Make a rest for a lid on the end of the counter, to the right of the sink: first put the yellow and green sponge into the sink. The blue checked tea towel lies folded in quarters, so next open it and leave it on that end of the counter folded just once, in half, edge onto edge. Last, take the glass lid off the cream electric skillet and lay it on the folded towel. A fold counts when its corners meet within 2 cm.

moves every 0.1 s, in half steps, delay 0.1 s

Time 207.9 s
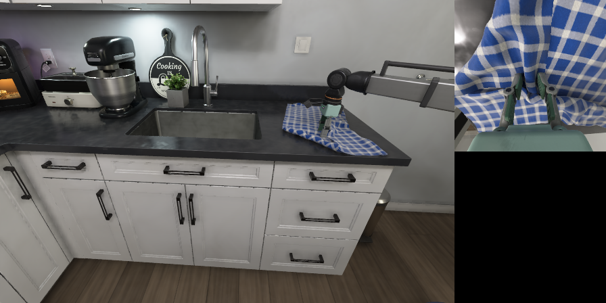C530 R606597463497600506505494600031e626541443

R499498490500500500490
R499500490500500500490
R499500490500500500493
R500500492500500500493
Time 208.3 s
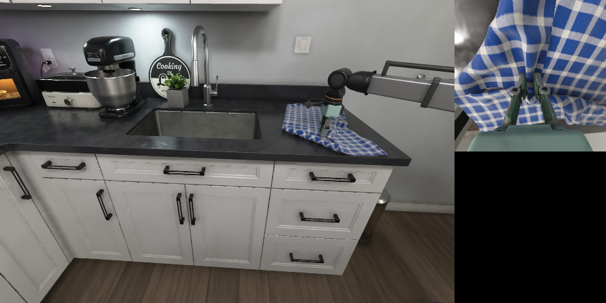C530 R606596462497600506505494600013e626540441

R500500492500500500494
R500500494500500500494
R501500496500500500494
R499490498
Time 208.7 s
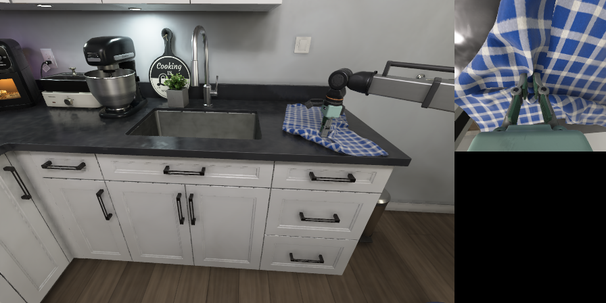C530 R606596460497600506505494600011e626540440

R498476499
R496458499
R496448499
R494448500
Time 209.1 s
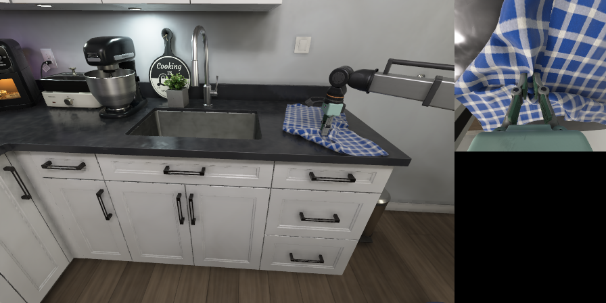C530 R605593460497600506505494600010e626538440

R496456501
R498472501
R498486501
hold
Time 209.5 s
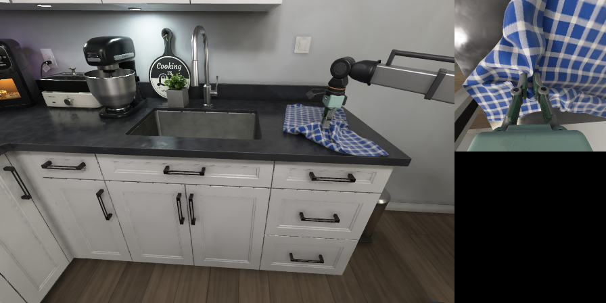C530 R605586460497600506505494600010e625531440

hold
hold
hold
R495486495
R489470491
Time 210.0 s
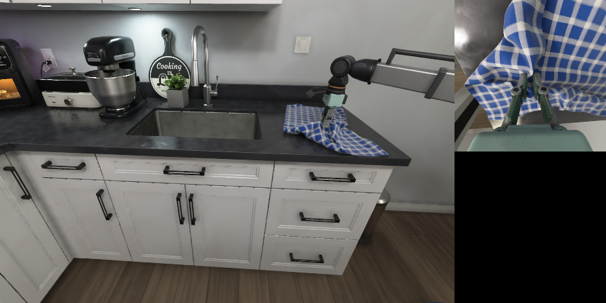C530 R605585460497600506505494600010e625531440

R479446483
R471430477
R463418473
R463416471
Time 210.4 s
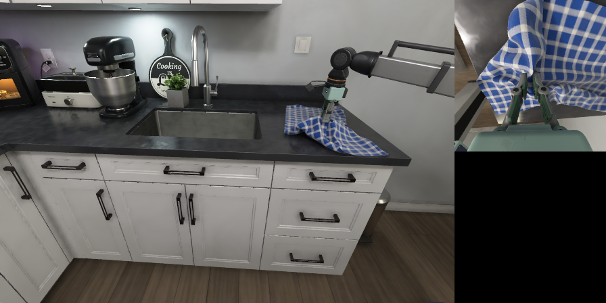C530 R601577457497600506505494600010e623525438

R468428476
R476444480
R485466490
R492482494
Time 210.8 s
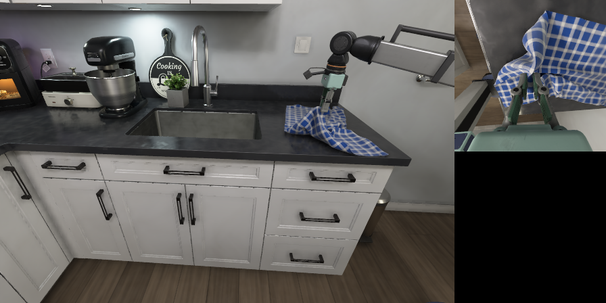C530 R596565454497600506505494600010e617514435

hold
hold
R500500500
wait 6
R492500494504506499500
R482500486509510495500
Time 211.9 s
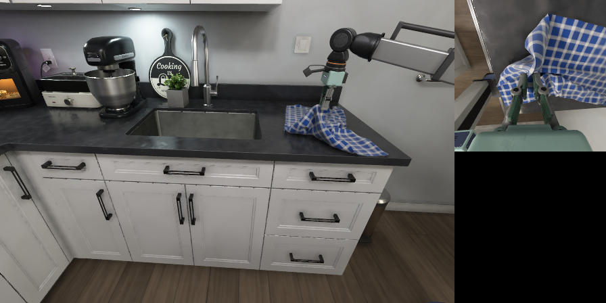C530 R596564453497600506505494600010e617512434

R466500474518518491500
R455500465523524487500
R445502459529530486500
R439502455531534485500
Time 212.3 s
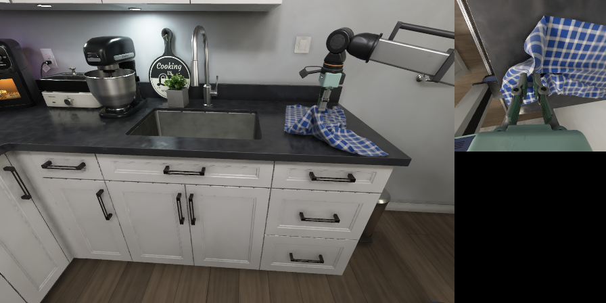C530 R591564450502599514513486598010e610512428

R437502453532536483500
R437504453532536483500
R439508455532536483500
R440514457532534483500
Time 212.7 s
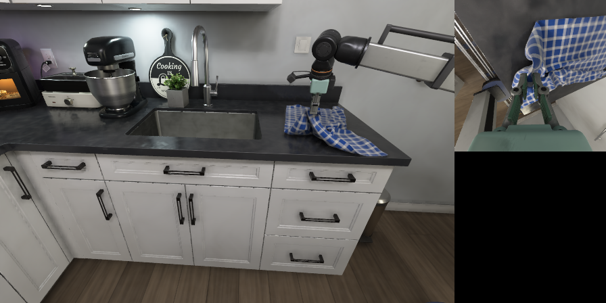C530 R581564443515594529529468590010e595515415

R442522458532534483500
R443528460532534483500
R448536463532534483500
R448544465533534484500
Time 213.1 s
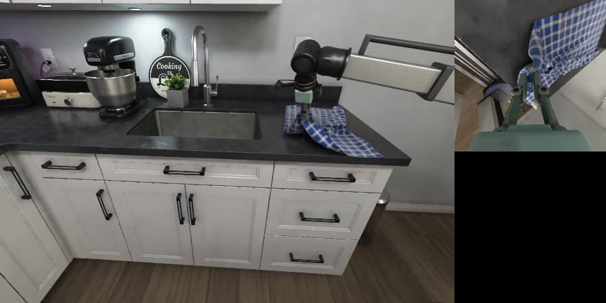C530 R572567436531586541541449575010e577522403

R451550468533534484500
R454554471531534485500
R465554481525528487500
R474554491518522489500
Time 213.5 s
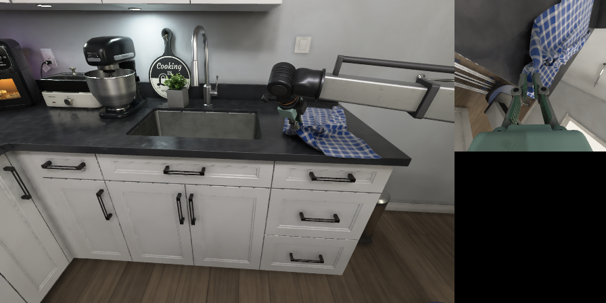C530 R564575431547574549548432556010e561534395

R488558503510512493500
R498562515
R505562519
R506554521
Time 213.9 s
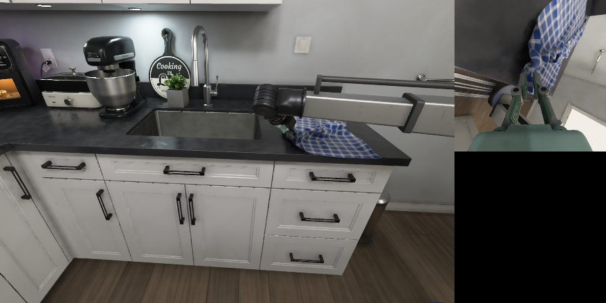C530 R561584430556567550550426545010e553546394

R504536515
R502520508
hold
hold
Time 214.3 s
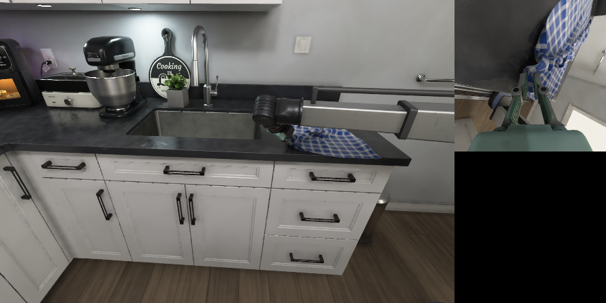C530 R562591433556567550550426545010e554552397

hold
R494492485500498500500
R487486468
R479486448500494500500
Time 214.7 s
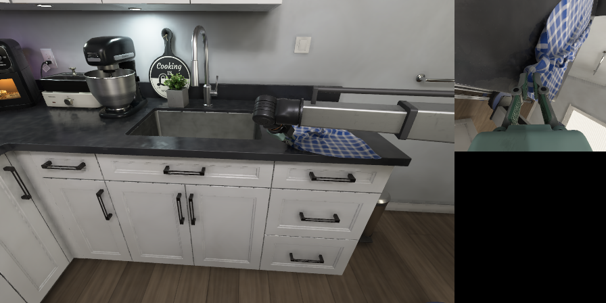C530 R561591432555567550549426545010e554552397

R476492438500494500500
R479506441500492500500
R482516451500494500519
R492510471
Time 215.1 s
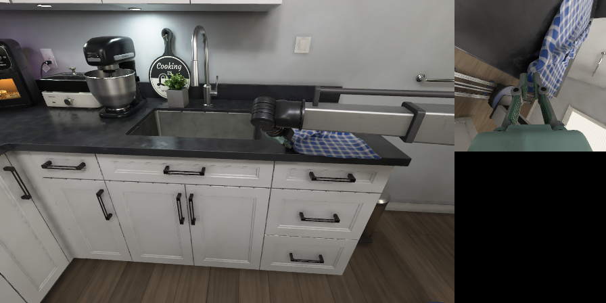C530 R558590423553567552548426547010e552551388

R502498491500498500533
R510484506
R514482513
hold
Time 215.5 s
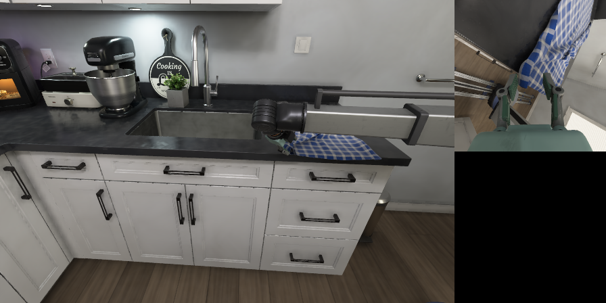C530 R558590421553567553547426547048e552552384

R504492505
R492482494
R483466484
R475446476
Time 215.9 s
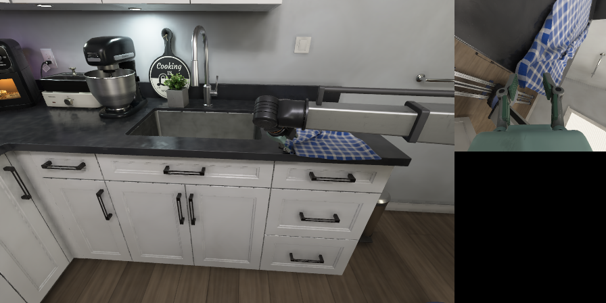C530 R558587421553567553547426547048e553550385

R472432475499502502500
R481426485493504512500
R494428500486508523500
R510428520480512531500
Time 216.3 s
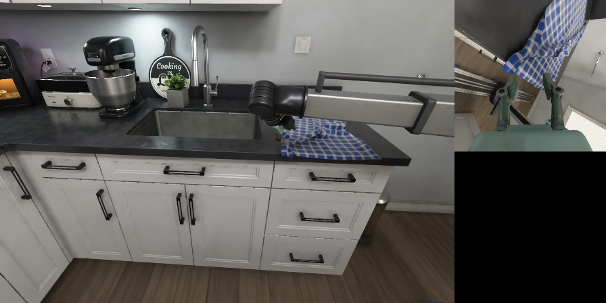C530 R554577418551569551550428548048e549540383

R519430532475514536500
R524432541473514539500
R530436546472514541500
R536444554474516541500
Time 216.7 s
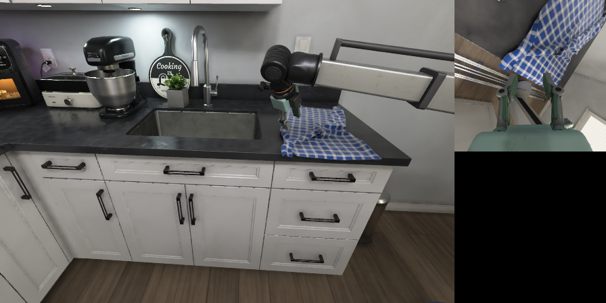C530 R557566423539584537566446552048e557523392

R543452565478520539500
R555468586485526533500
R567482604492534529500
R577496618497538526500
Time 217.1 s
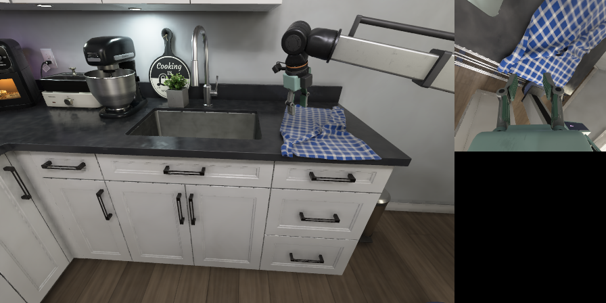C530 R564558434523595523582468548048e572510408

R581506625498540523500
R583512626500540523500
R584514628500540521500
R583516626500540521500
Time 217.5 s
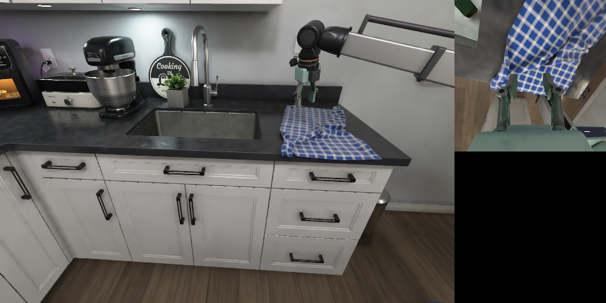C530 R577559454515597517594481529048e588508429

R585514626500540521497
R582514622500538523500
R578514615500536521500
R565512596500530516500
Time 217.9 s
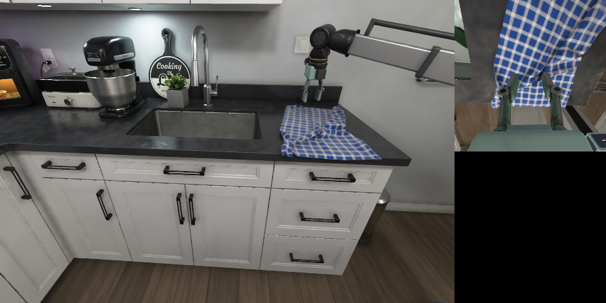C530 R591561474506599515599493507045e604510448

R548510574499522513500
R528504542500514508500
R514502521
hold
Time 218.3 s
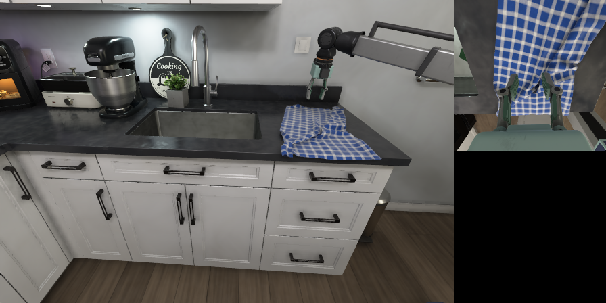C530 R599563486501599514600500495045e615511460

hold
hold
B500501500
B500509500
B500523500
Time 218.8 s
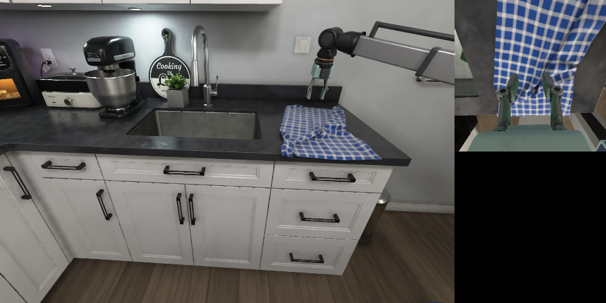C530 R599563486500599514600500494045e616511461

B500540500
B500552500
B500558500
B500556500
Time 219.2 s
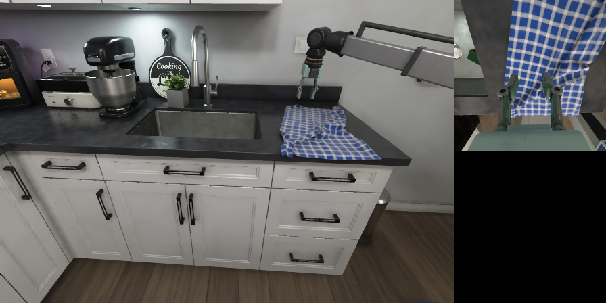C530 R585563487500599514600500494045e603511461

B500549500
B500536500
R502498499 B500520500
hold
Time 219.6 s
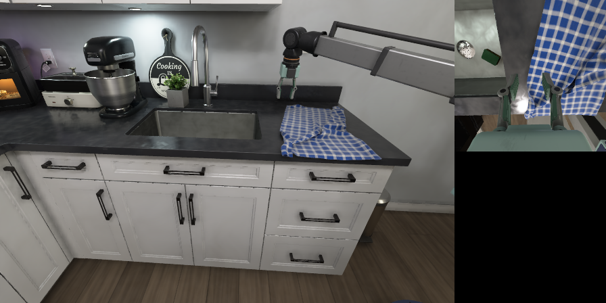C530 R564563488501599514600500494045e582511463

hold
hold
hold
hold
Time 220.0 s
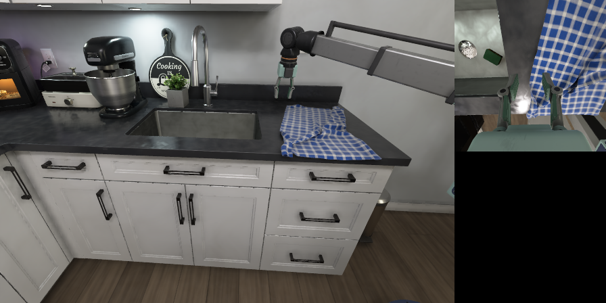C530 R564563488501599514600500494045e581511463

hold
R508504514500502500503
R519510532500502500505
R536520561500504500500
R548528582500506500503
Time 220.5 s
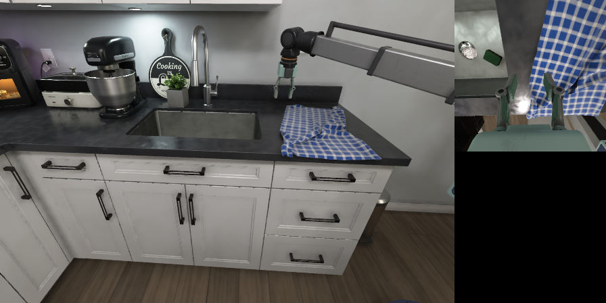C530 R564563490501599514600500494050e581512464

R560534602500508500500
R567536612500510500503
R570538617500510500500
R570540617500510500503
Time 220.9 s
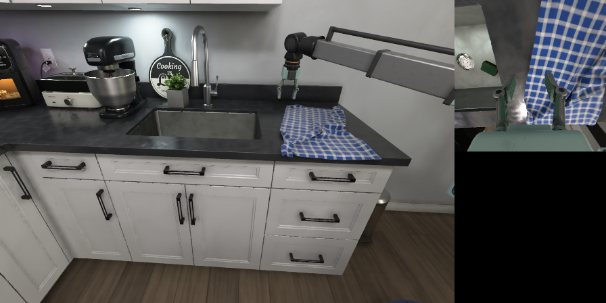C530 R573568504501599514599500490056e588516477

R570540617500510500500
R570540617500510500503
R570540617500510500500
R570538617502510499503
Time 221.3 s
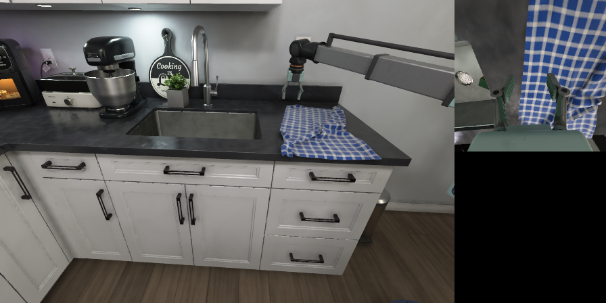C530 R584575523502599513599500484062e598521495

R570538615502510499500
R570540615502510499503
R569538613500510500500
R563536607500508500500
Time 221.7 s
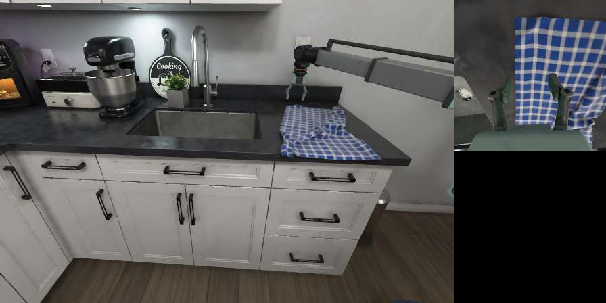C530 R596581542503599514598500479069e607527513

R552528587500506500500
R539522566
R523514537502504499500
R512506520
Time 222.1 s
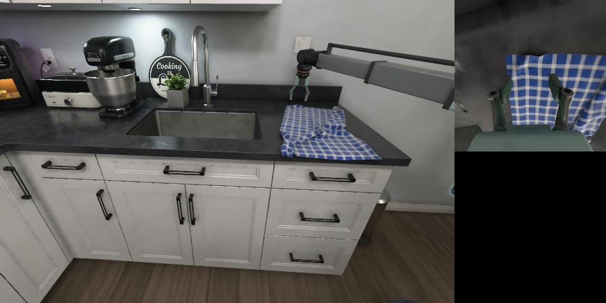C530 R605586557503599513597500475068e614531527

hold
R501500502500500500500
R500500500
hold
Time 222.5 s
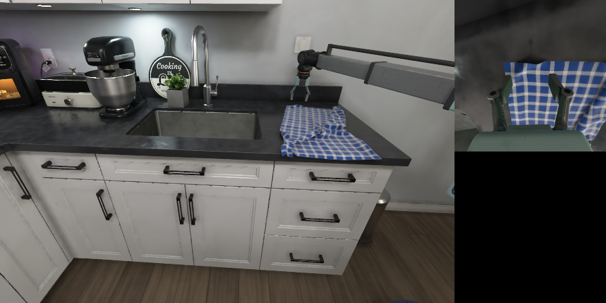C530 R607587560503599514596500474068e615532529

R501508502
R500524506
R499540513
R500550515
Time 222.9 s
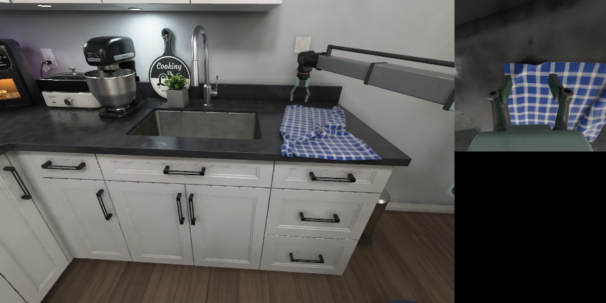C530 R607589560503599514597500474068e616533530

R501550512
R502546506
R501534502
R498520501
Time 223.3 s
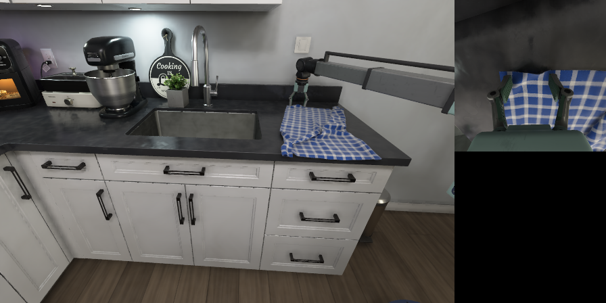C530 R607597562503599513597500474069e616540532

R491508505502498499504
R479506514502494499500
R463506525504490499507
R453504532506488498500
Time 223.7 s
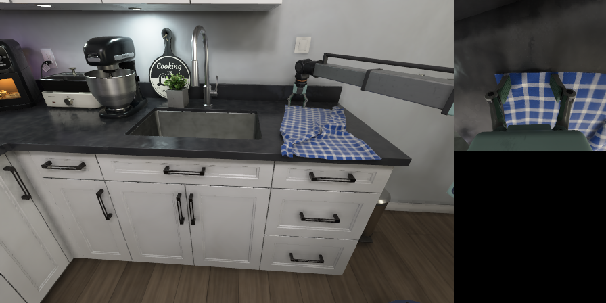C530 R605598563503599514597500475075e615542532

R446504536506486498503
R442504539508484498500
R444504539506484498503
R448504536506486500500
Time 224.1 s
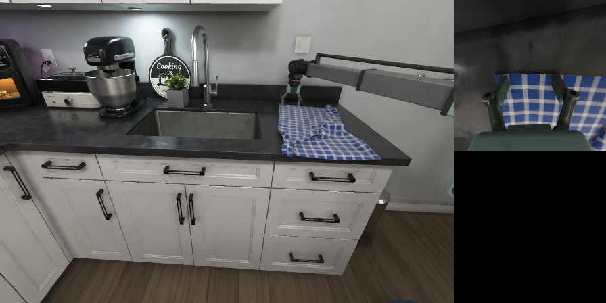C530 R597599569503598518599500483081e607543536

R460494528506488500500
R476478517
R499456504502498499497
R523438492498504501500
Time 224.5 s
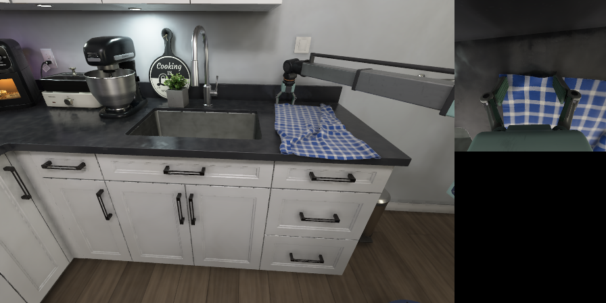C530 R590597573502598521599500489082e601543539

R554440477496512501496
R587458461494518502500
R610478448492524502500
R620488445492526502500
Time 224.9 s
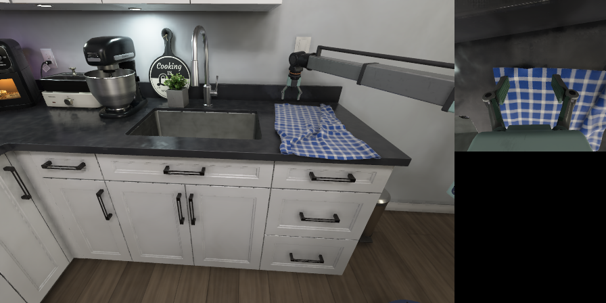C530 R599589569503598519599500483078e607535537

R609492451492524500497
R587494461494518500500
R559498473496512499500
hold
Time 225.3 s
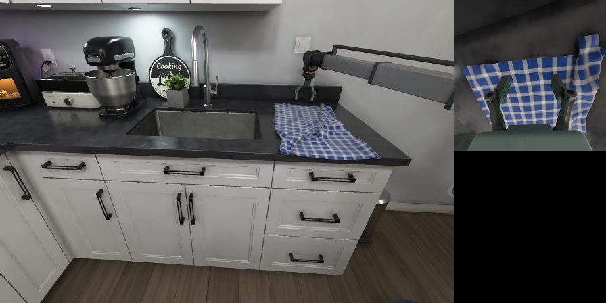C530 R616587562504599514596500471075e623533531

R513500494
hold
hold
hold
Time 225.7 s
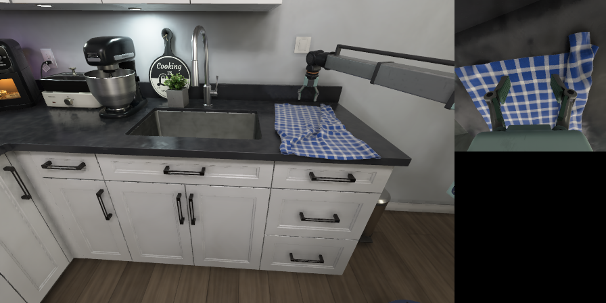C530 R619587560505599514595500469075e626533529

R498514509500496500500
R497530519500490500500
R497546528500486500500
R498552530500486500500
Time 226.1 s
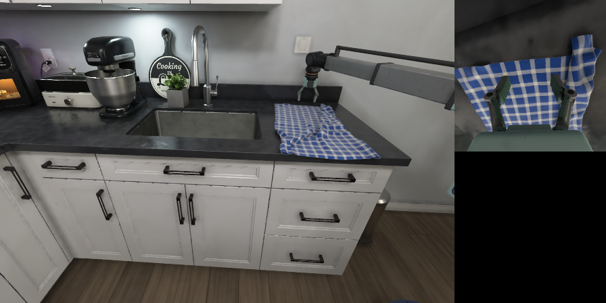C530 R619590562504599514596500472075e626534531

R498550521500490500500
R499544511
R499528504
R501514502
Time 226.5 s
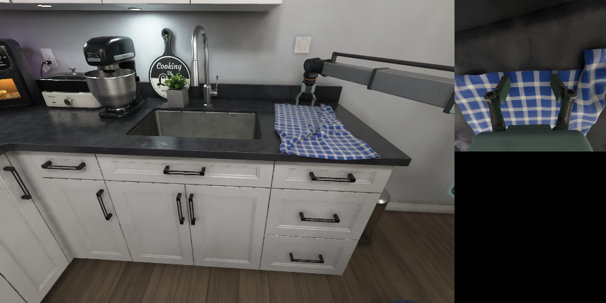C530 R618598565503599514597500477075e626541534

R502504506500496500500
R501504512502492499500
R500504521506484500500
R500504529510478499500
